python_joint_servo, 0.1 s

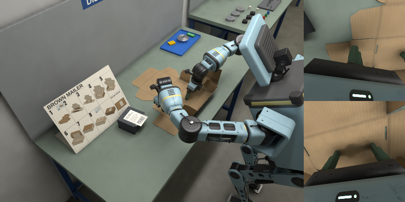R joints 138 3 -108 81 96 -73 78, 556 36 16, 18 0 -98, -2 -100 0, 94. L joints 127 41 -89 80 92 -91 21, 611 267 39, 2 -3 -100, -32 -95 2, 0. Torso joints 302. Base. Camera 82 1071 1102, 42 -55 -72, -81 -59 -2
right.servo_j([2.401, 0.056, -1.884, 1.416, 1.681, -1.280, 1.356])
right.gripper.move(0.094)
left.servo_j([2.211, 0.707, -1.562, 1.397, 1.613, -1.587, 0.365])
left.gripper.move(0.000)
torso.move(0.302)
base.move(0.000, 0.000, 0.000)

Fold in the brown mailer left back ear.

right.servo_j([2.379, 0.052, -1.898, 1.411, 1.673, -1.265, 1.357])
right.gripper.move(0.095)
left.servo_j([2.206, 0.655, -1.564, 1.265, 1.599, -1.599, 0.434])
